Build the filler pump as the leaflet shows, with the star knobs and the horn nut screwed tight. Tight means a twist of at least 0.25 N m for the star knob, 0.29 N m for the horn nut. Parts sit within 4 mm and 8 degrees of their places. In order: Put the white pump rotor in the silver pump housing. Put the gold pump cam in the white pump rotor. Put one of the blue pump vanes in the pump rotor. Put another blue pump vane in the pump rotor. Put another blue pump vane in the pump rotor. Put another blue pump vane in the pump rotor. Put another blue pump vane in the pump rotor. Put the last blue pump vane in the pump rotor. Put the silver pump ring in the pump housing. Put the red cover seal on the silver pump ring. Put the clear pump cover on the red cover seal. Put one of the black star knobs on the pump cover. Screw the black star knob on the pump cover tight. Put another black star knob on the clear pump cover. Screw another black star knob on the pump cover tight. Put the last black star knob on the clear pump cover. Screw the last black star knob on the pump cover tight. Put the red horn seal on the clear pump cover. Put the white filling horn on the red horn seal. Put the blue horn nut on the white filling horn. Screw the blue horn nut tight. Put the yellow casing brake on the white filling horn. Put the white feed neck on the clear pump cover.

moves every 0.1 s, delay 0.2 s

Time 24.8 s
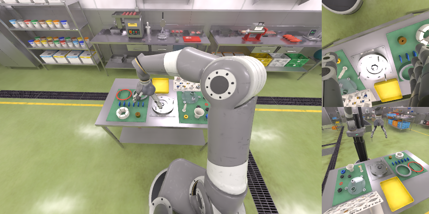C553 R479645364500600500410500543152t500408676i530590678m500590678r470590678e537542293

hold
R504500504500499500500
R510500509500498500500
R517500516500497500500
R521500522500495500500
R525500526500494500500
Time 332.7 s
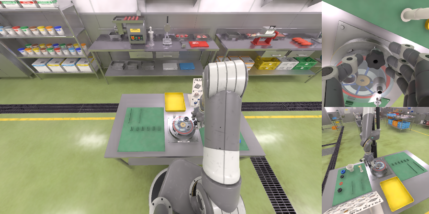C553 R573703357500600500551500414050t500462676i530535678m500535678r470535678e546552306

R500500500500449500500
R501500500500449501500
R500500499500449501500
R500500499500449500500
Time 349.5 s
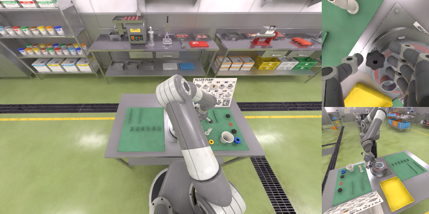C553 R575703357501600500424500435050t500462676i530535678m500536678r470535678e513569312

R500499500500449500500
R499499500500449501500
R499499500500449500500
R500499500500449500500
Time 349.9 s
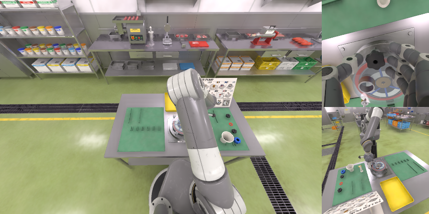C553 R574703357500600500491500400050t500462676i530535678m500536678r470535678e524562311

R500500500500449500500
R500500500500449500500
R500500499500449500500
R500499499500449501500
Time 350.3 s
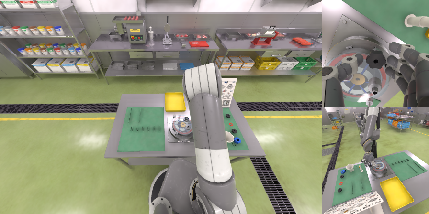C553 R573703357500600500564500423050t500462676i530535678m500536678r470535678e534556309

R500499500499449500500
R500500500500449500500
R500501500500449501500
R501500499500450500500
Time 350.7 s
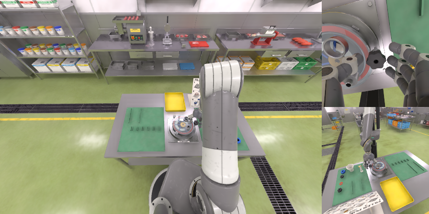C553 R572703356500600500600500492050t500462676i530535678m500536678r470535678e544553307

R501500499500450500500
R500500499500449500500
R500499500500449500500
R500499499499449500500
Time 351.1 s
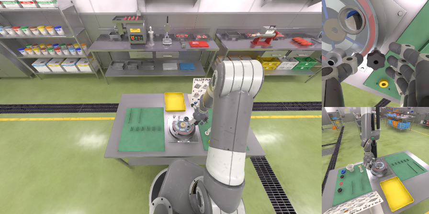C553 R573703355500600500576500565050t500462676i530535678m500536678r470535678e553551305

R501500499499449500500
R501500500500450501500
R501500500500450501500
R501500500500449500500
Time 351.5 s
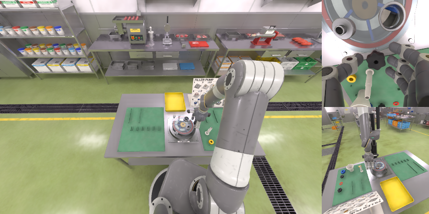C553 R574703355500600500507500600050t500462676i530535678m500536678r470535678e563551302

R500501500500449500500
R500500500500449500500
R501500500500449500500
R501500500500449500500
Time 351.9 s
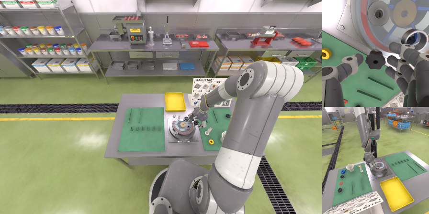C553 R575703355500600500434500575050t500462676i530535678m500536678r470535678e571551300

R500500501500450500500
R500500501499449500500
R500500500500451500500
R500500500500460500500
